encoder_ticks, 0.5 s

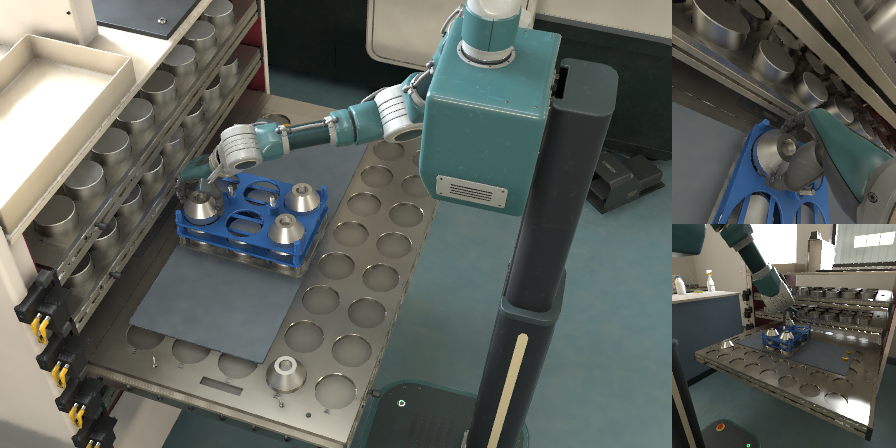R joints 25 19 -40 80 1 -64 51, 596 -113 124, 1 -2 -100, 98 -20 2, 68, tips 15 5 125, 24 89 126, 6 87 125, -10 42 56, -22 41 51. Torso joints 813. Base. Camera -23 999 1394, 19 -66 -73, -96 -29 1
2331,2268,1596,2964,2054,1321,2631,68,15,5,125,24,89,126,6,87,125,-10,42,56,-22,41,51,813,0,0,2048

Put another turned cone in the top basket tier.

2327,2264,1595,2951,2048,1335,2634,73,15,2,125,24,92,126,6,89,125,-11,43,56,-21,41,52,814,0,0,2048
